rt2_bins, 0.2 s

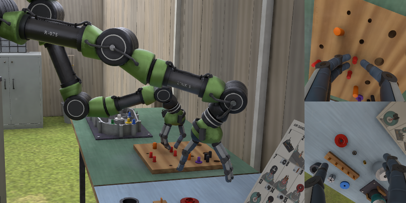R 707 -237 133, 0 -1 -100, 94 -34 0, 126, tips 0 -75 146, 12 74 147, -12 74 147. L 587 265 47, -7 -4 -100, 82 57 -8, 22, tips 0 20 145, 12 -19 147, -12 -19 147. Base. Camera 668 -1392 567, -10 97 -20, 99 11 3

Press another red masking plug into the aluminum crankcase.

0 128 128 128 128 128 128 0 128 128 128 128 128 128 128 128 128 128 128 126 128 128 128 210 128 128 128 128 128 128 128 128 128 128 128 128
